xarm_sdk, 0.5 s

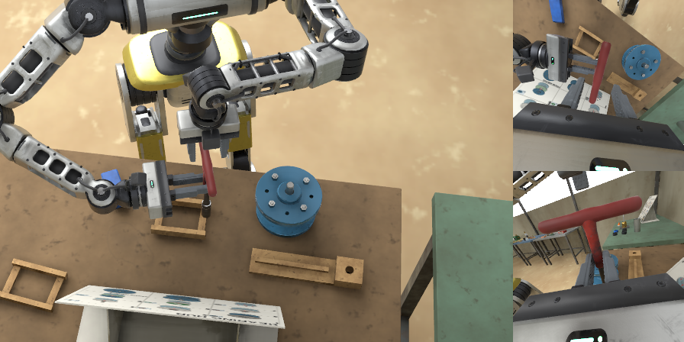R 392 -64 1010, 10 100 0, 100 -10 0, 17. L 393 -56 1125, 0 0 -100, 10 100 0, 50. Base. Camera 1249 -288 2466, -50 20 -84, 28 96 6
right.set_servo_cartesian([391.9, -64.2, 1010.3, -124.6, -89.8, 29.0])
right.set_gripper_position(129)
left.set_servo_cartesian([393.0, -56.4, 1125.1, 179.9, -0.3, 174.4])
left.set_gripper_position(388)
base.move(0.0, 0.0, 0.0)

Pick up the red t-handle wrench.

right.set_servo_cartesian([391.8, -64.1, 1010.4, -96.2, -89.8, 0.6])
right.set_gripper_position(4)
left.set_servo_cartesian([392.3, -55.5, 1072.6, 179.8, -0.2, 174.4])
left.set_gripper_position(341)
base.move(-0.2, 0.0, 0.0)
